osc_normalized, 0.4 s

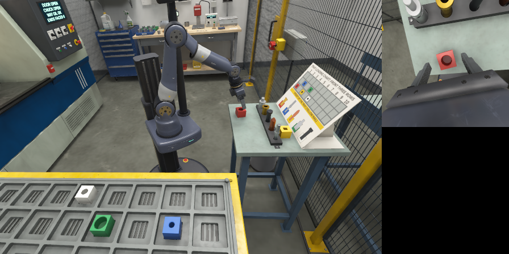R 194 427 88, 10 29 -95, 94 -35 -1, 78. Base. Camera 945 -230 678, -73 31 -61, 44 89 -8

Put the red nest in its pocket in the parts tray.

[0.003, -0.009, -0.261, 0.005, -0.003, 0.023, -0.16, 0.000, 0.000, 0.000]
